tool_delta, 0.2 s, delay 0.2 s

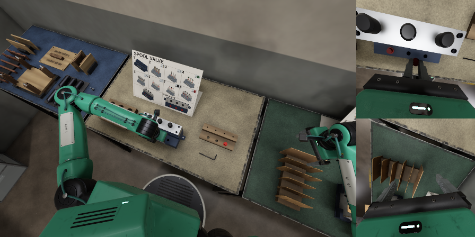R 475 709 151, 0 100 0, -8 0 100, 110. L -154 832 257, 7 99 13, 92 -1 -40, 15. Base. Camera 942, -6 92 39, 100 7 0

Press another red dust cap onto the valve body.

R499500500500500500501 L506477522501500500485 B500500500
